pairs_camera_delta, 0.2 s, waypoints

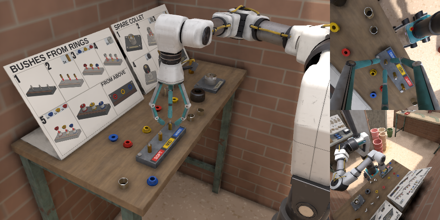R 16 31 906, 0 84 54, -4 54 -84, 36, tips 0 -24 199, 21 13 200, -21 12 199. Base. Camera 573, 0 -84 -54

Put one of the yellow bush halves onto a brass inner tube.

position x=-47 y=-20 z=+0 rotation rx=-0.2 ry=-0.4 rz=-0.2 grip=+1 thumb thumb_x=+0 thumb_y=+0 thumb_z=+0 index index_x=+0 index_y=+0 index_z=+0 middle middle_x=+0 middle_y=+1 middle_z=+0 | base forward=+0 left=+0 turn_left=+0.0
